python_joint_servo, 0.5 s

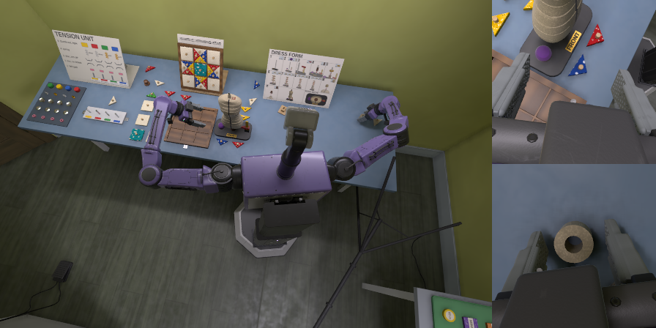R joints 112 68 25 59 -16 -61 -61, 504 -606 24, 26 22 -94, 65 -76 -1, 62. L joints 81 91 105 103 -16 -98 -44, 442 349 248, 7 -70 -71, -100 -9 0, 89. Torso joints 746. Base. Camera -251 170 1331, 36 -2 -93, -8 -100 -1
right.servo_j([1.952, 1.182, 0.428, 1.021, -0.273, -1.064, -1.069])
right.gripper.move(0.062)
left.servo_j([1.407, 1.583, 1.830, 1.792, -0.277, -1.712, -0.768])
left.gripper.move(0.089)
torso.move(0.746)
base.move(0.000, 0.000, 0.000)

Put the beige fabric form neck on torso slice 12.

right.servo_j([1.952, 1.179, 0.423, 1.029, -0.284, -1.044, -1.069])
right.gripper.move(0.022)
